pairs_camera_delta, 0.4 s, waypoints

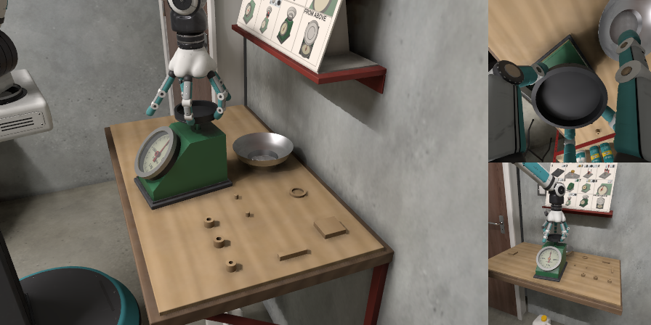R -112 -124 1023, 2 86 50, 47 44 -77, 96, tips 0 -59 146, 96 -32 142, 33 45 147, -31 44 147, -100 -32 140. Base. Camera 604, -1 -87 -50

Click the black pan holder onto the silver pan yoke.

position x=+0 y=+0 z=-1 grip=+4 thumb thumb_x=+0 thumb_y=-3 thumb_z=+0 index index_x=+0 index_y=+0 index_z=+0 middle middle_x=+1 middle_y=+1 middle_z=+0 ring ring_x=-1 ring_y=+2 ring_z=+0 little little_x=+0 little_y=+0 little_z=+0 | base forward=+0 left=+1 turn_left=+0.0
